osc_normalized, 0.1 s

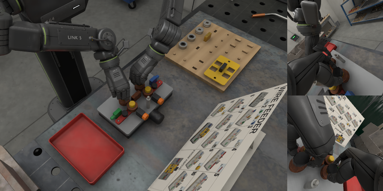R 515 -52 103, 0 0 -100, 96 -27 0, 17, tips 12 18 105, 13 58 106, 5 37 62, -8 34 56, -18 33 50. L 507 33 103, 0 0 -100, 19 98 0, 16, tips 13 -21 105, 13 -61 105, 5 -37 62, -8 -34 56, -18 -32 50. Base. Camera 905 -339 778, -41 40 -82, 70 71 0

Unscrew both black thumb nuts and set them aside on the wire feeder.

[-0.004, -0.003, 0.001, -0.003, -0.003, 0.298, 1.00, 0.007, 0.052, -0.019, 0.005, -0.045, -0.019, 0.000, 0.000, -0.006, 0.000, 0.000, 0.000, 0.000, 0.000, -0.006, -0.001, 0.001, 0.004, 0.001, 0.000, 0.308, 1.00, 0.012, -0.047, -0.019, 0.012, 0.045, -0.019, 0.000, 0.000, -0.006, 0.000, 0.000, 0.000, 0.006, 0.000, -0.001, 0.000, 0.000, 0.000]
